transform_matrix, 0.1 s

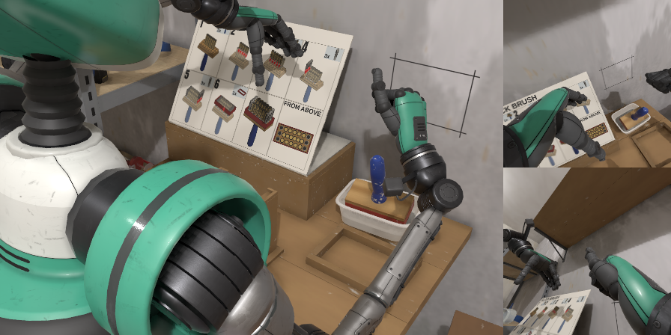R 561 -128 327, 26 96 2, 26 -9 96, 0, tips 54 100 78, 23 46 56, 5 44 53, -13 43 51, -29 44 61. L 529 34 357, 18 -35 -92, -98 2 -20, 96, tips 15 12 123, 21 -104 125, 4 -106 126, -12 -107 122, -28 -105 102. Base. Camera -203 -494 692, 66 54 -53, 63 -78 -1
right matrix: -0.928 0.263 0.263 0.561 0.248 -0.092 0.964 -0.128 0.278 0.960 0.020 0.327; gripper: 0.000; thumb: 0.054 0.100 0.078; index: 0.023 0.046 0.056; middle: 0.005 0.044 0.053; ring: -0.013 0.043 0.051; little: -0.029 0.044 0.061
left matrix: -0.084 -0.980 0.180 0.529 -0.935 0.015 -0.354 0.034 0.344 -0.198 -0.918 0.357; gripper: 0.096; thumb: 0.015 0.012 0.123; index: 0.021 -0.104 0.125; middle: 0.004 -0.106 0.126; ring: -0.012 -0.107 0.122; little: -0.028 -0.105 0.102
base: 0.000 0.000 0.000

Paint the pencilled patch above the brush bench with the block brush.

right matrix: -0.871 0.343 0.351 0.561 0.366 -0.021 0.930 -0.136 0.326 0.939 -0.107 0.323; thumb: 0.055 0.100 0.078; index: 0.023 0.048 0.055; middle: 0.005 0.046 0.052; ring: -0.013 0.044 0.050
left matrix: -0.084 -0.980 0.180 0.529 -0.935 0.015 -0.353 0.035 0.344 -0.198 -0.918 0.357; thumb: 0.015 0.012 0.122; index: 0.022 -0.106 0.124; ring: -0.013 -0.106 0.122; little: -0.028 -0.104 0.102
